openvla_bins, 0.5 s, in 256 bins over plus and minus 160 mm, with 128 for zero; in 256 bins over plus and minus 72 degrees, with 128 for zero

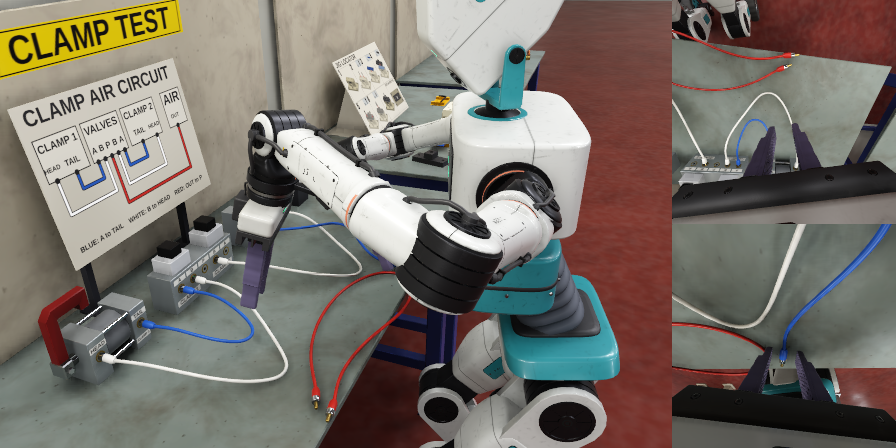R 128 80 1281, 40 90 16, 60 -39 70, 43. L -125 103 871, -20 85 48, -16 45 -88, 30. Base. Camera 677, -4 -89 -46

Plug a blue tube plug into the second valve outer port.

128 128 128 128 128 128 7 128 128 128 128 128 128 60 128 128 128
